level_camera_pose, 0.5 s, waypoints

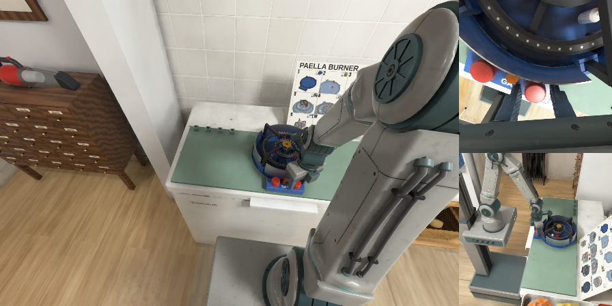R 234 605 346, 0 100 0, 92 0 38, 39. Base. Camera 661, 0 78 62, 100 0 0
R558651337500600500592500538039 B500500500

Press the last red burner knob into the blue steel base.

R558632337500600500593500538077
